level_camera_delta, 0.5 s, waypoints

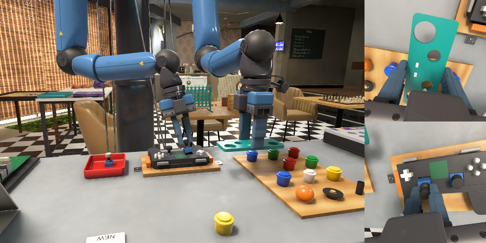R 10 200 646, 24 96 -17, -95 20 -23, 16. L 174 174 565, 0 100 -1, -21 0 98, 57. Base. Camera 275, 0 22 97, 100 -1 0

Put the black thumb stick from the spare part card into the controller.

R504509497514500522484 L500500500500500500490 B500500500
